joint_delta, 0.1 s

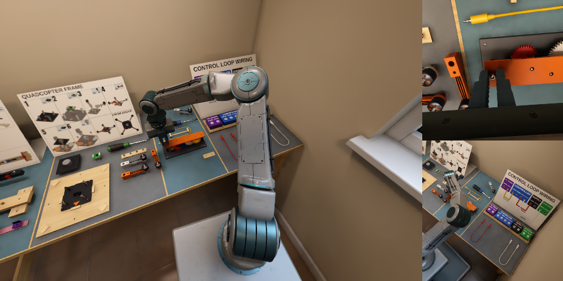R joints 25 54 74 102 -56 69 -121, 530 191 74, 1 0 -100, 10 -99 0, 8. Torso joints 433. Base. Camera -2 127 642, 63 -20 -75, -29 -96 0

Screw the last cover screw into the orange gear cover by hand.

R499498498500502498509492 B500500500
